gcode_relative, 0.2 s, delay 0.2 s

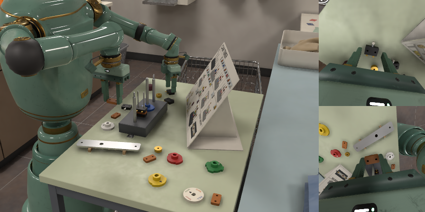R 373 -204 180, 0 0 -100, -99 13 0, 39. L 443 286 31, 0 0 -100, 60 -80 0, 57. Base. Camera 814 -1149 662, -26 86 -44, 96 29 0

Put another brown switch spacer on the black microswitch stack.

T1 G91 G1 X9.9 Y38.5 Z5.5 A-0.2 B0.1 C0.8 S28.5
